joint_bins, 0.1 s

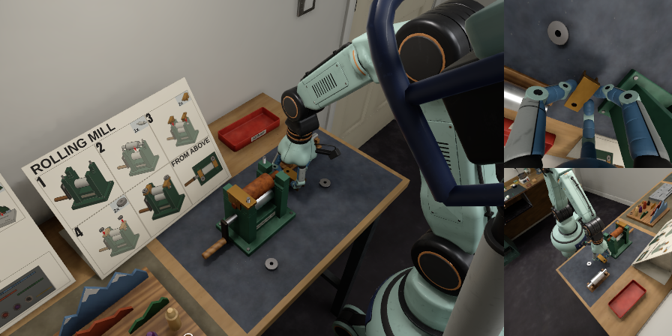R joints 15 10 122 4 39 -99, 361 -101 51, 0 0 -100, 16 99 0, 25, tips 0 -27 147, 10 11 144, -16 11 144. Torso joints 241. Base. Camera 47 519 820, 40 -56 -73, -81 -59 0

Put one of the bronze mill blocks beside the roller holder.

128 131 129 128 124 127 16 128 128 128 129 127 129 127 127 128 128 128 128 128
